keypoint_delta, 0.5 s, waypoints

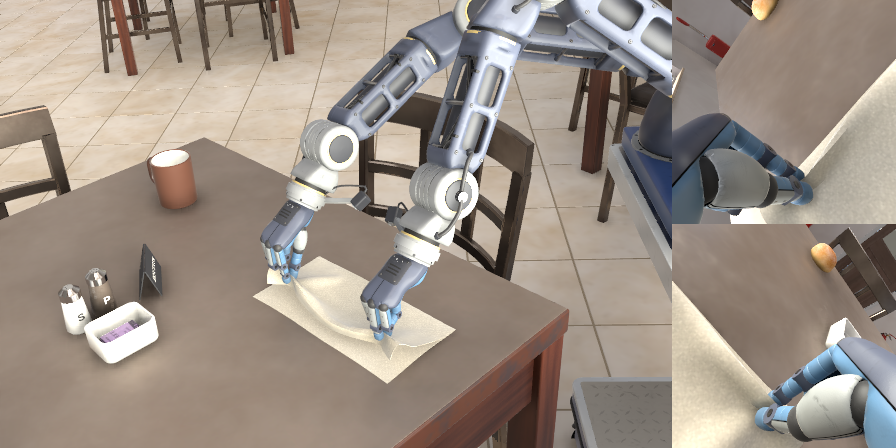R -129 702 1019, -5 100 -4, -74 -7 -67, 0, tips 12 33 105, 14 44 106, 5 38 54, -9 36 48. L 12 701 864, -5 100 -5, 74 6 67, 0, tips 12 -34 106, 14 -45 106, 5 -37 54, -8 -36 48. Camera 1501, -4 52 86, 100 8 0

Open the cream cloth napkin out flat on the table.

R465506468417474423421455427t501511496i501490496m500500500r500500500 L467508469419477427417454425t501487496i502511496m500500500r500500500
